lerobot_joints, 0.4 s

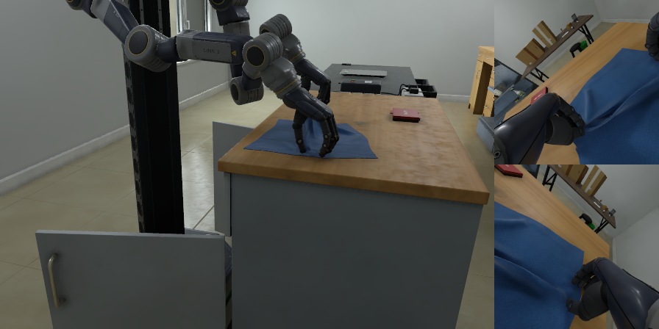R joints -23 66 -26 24 35 -52 -19, 645 154 865, 1 1 -100, 66 75 1, 28, tips 15 26 124, 21 68 125, 4 68 125, -13 69 122, -28 71 109. L joints 27 16 -29 113 -21 -102 42, 450 294 897, 0 1 -100, -66 -75 -1, 0, tips 15 -39 126, 22 -52 126, 4 -51 125, -13 -47 122, -27 -49 109. Torso joints 580. Camera 1360 -384 1151, -83 43 -35, 46 89 1
{"right_j1.pos": -22.8, "right_j2.pos": 66.2, "right_j3.pos": -26.1, "right_j4.pos": 24.4, "right_j5.pos": 35.1, "right_j6.pos": -52.2, "right_j7.pos": -19.2, "right_grip.pos": 29, "right_thumb_x.pos": 15.1, "right_thumb_y.pos": 25.5, "right_thumb_z.pos": 124.4, "right_index_x.pos": 20.8, "right_index_y.pos": 67.9, "right_index_z.pos": 125.3, "right_middle_x.pos": 3.9, "right_middle_y.pos": 68.3, "right_middle_z.pos": 125.3, "right_ring_x.pos": -12.7, "right_ring_y.pos": 69.2, "right_ring_z.pos": 121.9, "right_little_x.pos": -27.9, "right_little_y.pos": 71.4, "right_little_z.pos": 109.0, "left_j1.pos": 27.1, "left_j2.pos": 16.1, "left_j3.pos": -29.5, "left_j4.pos": 113.3, "left_j5.pos": -21.3, "left_j6.pos": -101.7, "left_j7.pos": 42.2, "left_grip.pos": 0, "left_thumb_x.pos": 15.1, "left_thumb_y.pos": -38.8, "left_thumb_z.pos": 125.5, "left_index_x.pos": 22.1, "left_index_y.pos": -52.0, "left_index_z.pos": 126.0, "left_middle_x.pos": 3.9, "left_middle_y.pos": -50.5, "left_middle_z.pos": 125.3, "left_ring_x.pos": -12.7, "left_ring_y.pos": -46.7, "left_ring_z.pos": 121.9, "left_little_x.pos": -27.1, "left_little_y.pos": -48.5, "left_little_z.pos": 109.3, "t1.pos": 580.0}

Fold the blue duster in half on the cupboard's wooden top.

{"right_j1.pos": -22.9, "right_j2.pos": 66.2, "right_j3.pos": -26.0, "right_j4.pos": 24.0, "right_j5.pos": 35.2, "right_j6.pos": -52.0, "right_j7.pos": -19.4, "right_grip.pos": 18, "right_thumb_x.pos": 15.1, "right_thumb_y.pos": 30.6, "right_thumb_z.pos": 124.3, "right_index_x.pos": 20.8, "right_index_y.pos": 62.3, "right_index_z.pos": 125.3, "right_middle_x.pos": 3.9, "right_middle_y.pos": 63.3, "right_middle_z.pos": 125.3, "right_ring_x.pos": -12.7, "right_ring_y.pos": 63.2, "right_ring_z.pos": 121.9, "right_little_x.pos": -27.9, "right_little_y.pos": 65.5, "right_little_z.pos": 109.1, "left_j1.pos": 27.1, "left_j2.pos": 16.2, "left_j3.pos": -29.5, "left_j4.pos": 113.2, "left_j5.pos": -21.3, "left_j6.pos": -101.7, "left_j7.pos": 42.3, "left_grip.pos": 0, "left_thumb_x.pos": 15.9, "left_thumb_y.pos": -50.7, "left_thumb_z.pos": 121.9, "left_index_x.pos": 20.8, "left_index_y.pos": -43.9, "left_index_z.pos": 122.9, "left_middle_x.pos": 4.1, "left_middle_y.pos": -48.8, "left_middle_z.pos": 125.0, "left_ring_x.pos": -12.7, "left_ring_y.pos": -46.6, "left_ring_z.pos": 121.9, "left_little_x.pos": -27.0, "left_little_y.pos": -48.5, "left_little_z.pos": 109.3, "t1.pos": 579.8}
